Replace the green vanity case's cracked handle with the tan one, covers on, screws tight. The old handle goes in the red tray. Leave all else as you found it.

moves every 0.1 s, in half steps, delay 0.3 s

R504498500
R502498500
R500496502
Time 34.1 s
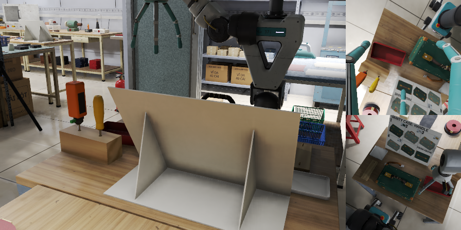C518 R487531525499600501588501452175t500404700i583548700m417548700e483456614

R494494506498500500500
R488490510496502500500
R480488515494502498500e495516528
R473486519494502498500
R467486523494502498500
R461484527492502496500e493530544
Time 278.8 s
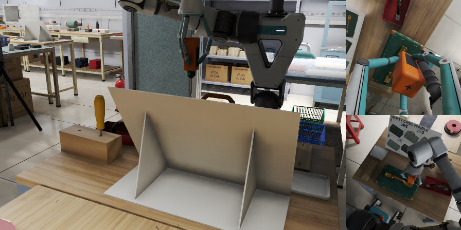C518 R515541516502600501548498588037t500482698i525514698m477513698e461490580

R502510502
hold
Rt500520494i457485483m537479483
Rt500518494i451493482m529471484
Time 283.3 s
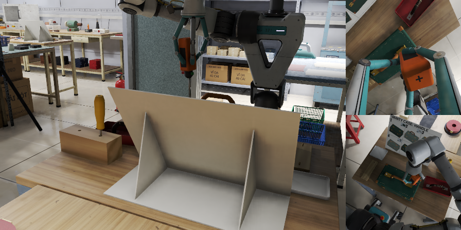C518 R515542515501600502509498600031t500490695i527487693m498525694e461492577

Rt502516494
Rt502516494
Rt502517493
R504496502t502517493
Rt502517493
R504494500t502517493
R504494500t502517493
Rt502517493
Rt502517494
Rt502517494
Rt502517493
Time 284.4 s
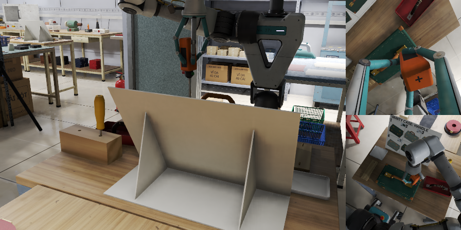C518 R516541515501600502509498600031t500490695i527487693m498525694e461492577

Rt502517493
Rt502517493
Rt502517493
R504494502t502517493
Rt502517493
R504492504t502517493
R504492504t502517493
Rt502517493
Rt502517493
R504492502t502517493
Rt502517493
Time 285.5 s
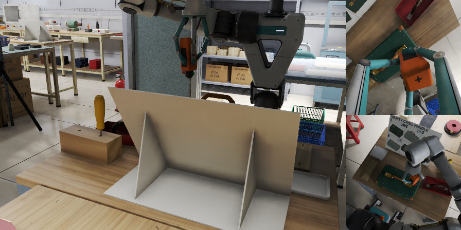C518 R516541515501600502509498600031t500489695i527486694m497525695e461492577

Rt502517493
Rt502517493
Rt502517493
R504488502t502517493
R504486502t502517493
R504482502t502517493
R504480500t502517493
R504478500t502517493
R504478500500500502500i463507491m516469489
R504478502
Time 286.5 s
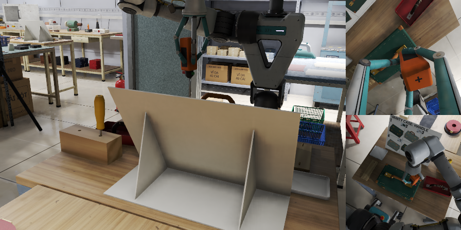C518 R516541516501600502508498600031t500489695i527486694m497524695e461491577

Re502490506
hold
hold
hold
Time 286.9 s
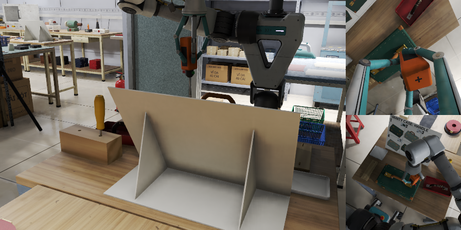C518 R516540515501600502508498600031t500489695i527487694m496525696e462491577

hold
hold
R504492500
R506488498502500502500
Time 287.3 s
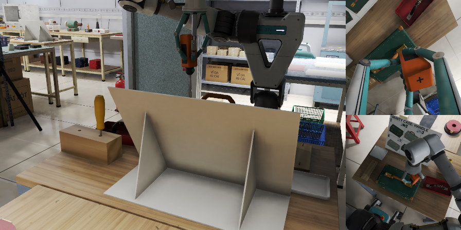C518 R516539516501600502508498600031t500489695i527487694m496525696e462490577

R508478498504500504500
R512468496506500508500
R516458492506500510500e517464476
R522452491508500512500e529442473
R532452485506500510500e535432475
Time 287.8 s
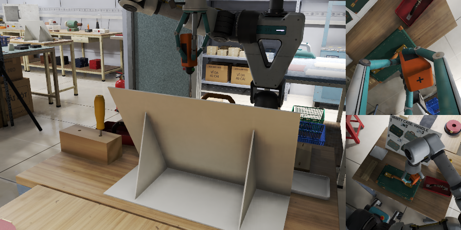C518 R516537515500600503508497600031t500489695i527487694m496525696e463488575

R543454479504500508500e539430473
R553462476e537442469
R561470474e535456461
R567480474e533468455
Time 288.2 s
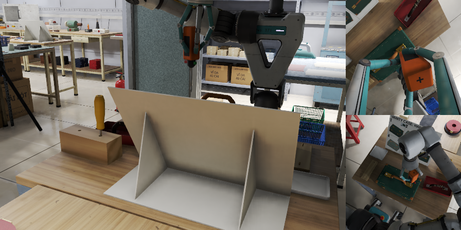C518 R518531514495600506509494599031t500489695i527487694m496525696e466481571

R571488474e531476453
R571494472e531480451
R571496474500500500500e531482453
R571498474e533484451
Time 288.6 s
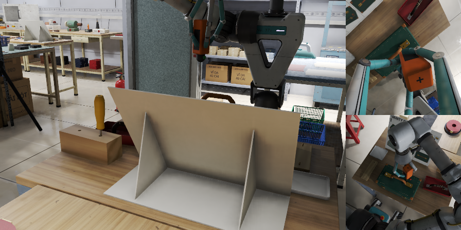C518 R528526510493599507509493599031t500489695i527487694m496525696e474471563

R571496472e535484451
R571496474e537484453
R571496474e539484453
R571496476
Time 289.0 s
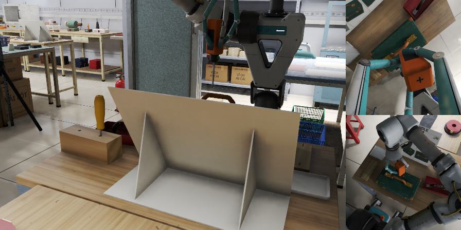C518 R537526506493599507509493599031t500489695i527487694m496525696e478468557

R569496474
R567502472
R565508472
R559518474
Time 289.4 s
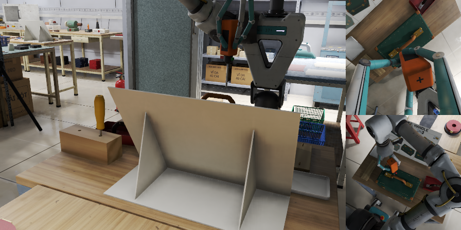C518 R548526501493599507509493599031t500489695i527487694m496525696e485465549

R553528476
R541538481
R528544487
R516542494
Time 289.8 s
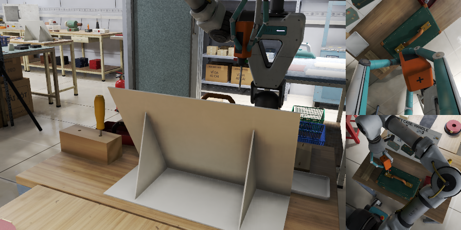C518 R558528496493599507509493599031t500489695i527487694m496525696e493464539

R508538500e496514492
R504528502e494510498
R504518502
R504508502
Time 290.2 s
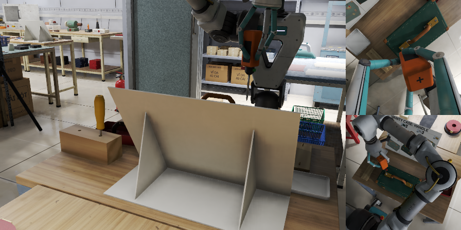C518 R562535494493599507509493599031t500489695i527487694m496525696e495466536

hold
hold
hold
R504498500
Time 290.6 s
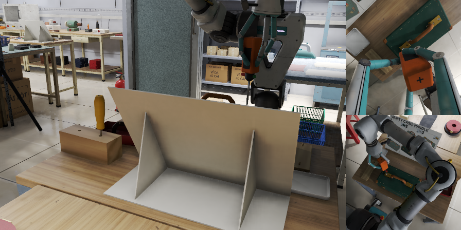C518 R563539494493600507509493599031t500489695i527487694m496525696e494467535

R504500500
R504502500
R504504502i462507490m516468488
R504504502
R504504502
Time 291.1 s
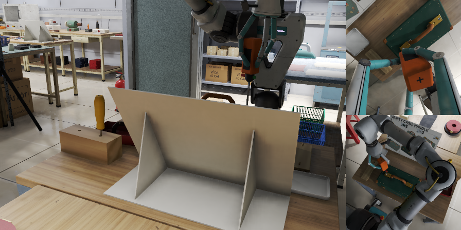C518 R563539494493600507509493599031t500489695i527487694m496525696e494468535

hold
hold
hold
R502504500
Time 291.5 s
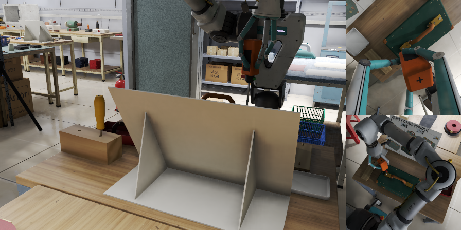C518 R563540494493600507509494599031t500489695i527487694m496525695e494468535

R502506500
R502508500
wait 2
R502508502
hold
R502510502
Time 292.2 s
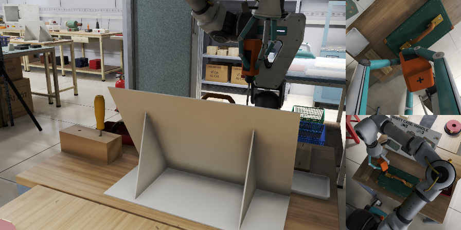C518 R563541494493600507509494599031t500490695i527487694m496525695e494468535

hold
hold
hold
hold
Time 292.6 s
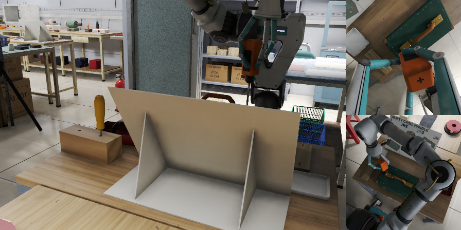C518 R563541494493599507509494599031t500490695i527487694m497525695e494468535

hold
hold
Rt500516494i462508490m514467489
hold
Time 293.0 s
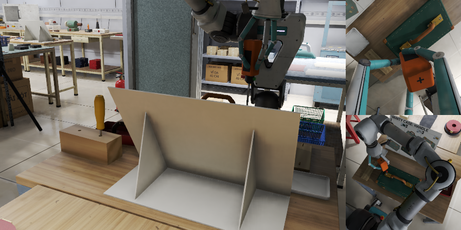C518 R563541494493599507509494599031t500490695i527487694m497525695e494468534

hold
hold
R502508502
hold
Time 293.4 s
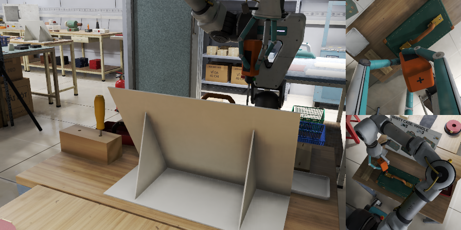C518 R563541494493599507509494599031t500490695i526487694m497525695e494468534

hold
hold
R502508500
hold
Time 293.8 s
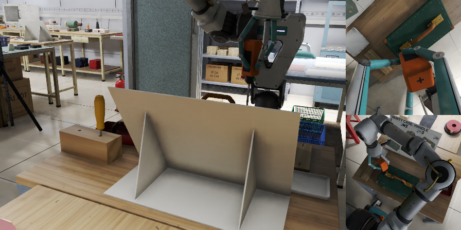C518 R563541494493600507509494599031t500490695i526487694m497525695e494468534

hold
R502508502
hold
R502510502
